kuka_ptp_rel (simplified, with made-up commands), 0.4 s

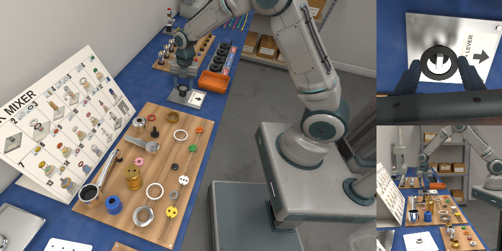R joints 31 38 -9 99 7 45 55, 476 -321 49, -3 0 -100, -99 13 3, 54. Torso joints 530. Camera 499 431 641, -6 -66 -75, -100 -1 9

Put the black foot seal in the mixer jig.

PTP_REL {A1 0.24, A2 2.23, A3 0.26, A4 0.35, A5 0.46, A6 -2.55, A7 -0.37}
GRIP(48.2)
